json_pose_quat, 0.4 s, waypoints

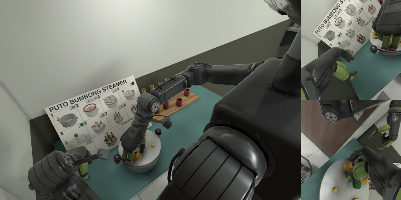R 322 197 924, 0 0 -100, -12 99 0, 40, tips 15 20 124, 23 75 125, 6 75 125, -10 40 65, -21 39 59. L 369 369 972, 0 0 -100, -93 36 0, 41, tips 15 -19 124, 23 -75 125, 6 -75 125, -10 -40 66, -22 -39 60. Base. Camera 11 356 1470, 61 -49 -62, -66 -75 -6
{"right": {"position": [0.322, 0.197, 0.924], "rotation": [0.000, -0.062, 0.998, 0.000], "gripper": 0.040, "thumb": [0.015, 0.020, 0.124], "index": [0.023, 0.075, 0.125], "middle": [0.006, 0.075, 0.125], "ring": [-0.010, 0.040, 0.065], "little": [-0.021, 0.039, 0.059]}, "left": {"position": [0.369, 0.369, 0.972], "rotation": [0.001, -0.568, 0.823, 0.000], "gripper": 0.041, "thumb": [0.015, -0.019, 0.124], "index": [0.023, -0.075, 0.125], "middle": [0.006, -0.075, 0.125], "ring": [-0.010, -0.040, 0.066], "little": [-0.022, -0.039, 0.060]}, "base": [0.000, 0.000, 0.000]}

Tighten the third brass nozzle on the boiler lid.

{"right": {"position": [0.321, 0.196, 0.924], "rotation": [0.000, -0.059, 0.998, 0.000], "gripper": 0.020, "thumb": [0.015, 0.030, 0.124], "index": [0.023, 0.063, 0.125], "middle": [0.006, 0.064, 0.125], "ring": [-0.010, 0.040, 0.066], "little": [-0.021, 0.040, 0.059]}, "left": {"rotation": [0.001, -0.568, 0.823, 0.001], "index": [0.023, -0.074, 0.125], "little": [-0.021, -0.039, 0.060]}}
